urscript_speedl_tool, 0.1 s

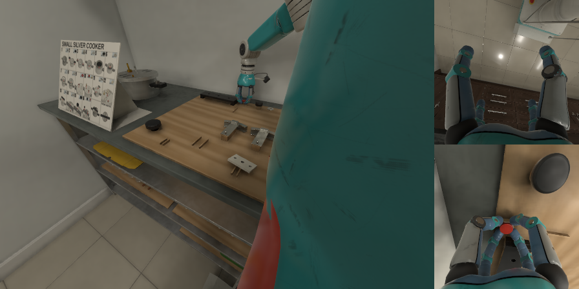R 133 270 699, 0 100 0, -89 0 -45, 20, tips 0 -17 123, 16 0 123, 0 16 123, -17 0 123. L -344 139 -231, 0 100 0, 87 0 50, 126, tips 0 73 123, 73 0 123, 0 -73 123, -73 0 123. Base. Head -60 38. Camera 294, 0 62 79, 100 0 0

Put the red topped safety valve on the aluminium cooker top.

speedl(in_tool([0.000, -0.003, -0.011, 0.00, 0.00, 0.00]), a=5) # right
rq_move(245) # right
set_thumb([0.000, 0.000, 0.000]) # right
set_index([0.000, 0.000, 0.000]) # right
set_middle([0.000, 0.000, 0.000]) # right
set_ring([0.000, 0.000, 0.000]) # right
speedl(in_tool([0.000, 0.000, 0.000, 0.00, 0.00, 0.00]), a=5) # left
rq_move(0) # left
set_thumb([0.000, 0.000, 0.000]) # left
set_index([0.000, 0.000, 0.000]) # left
set_middle([0.000, 0.000, 0.000]) # left
set_ring([0.000, 0.000, 0.000]) # left
set_base([0.000, 0.000, 0.00])
set_head([0.00, 0.00])
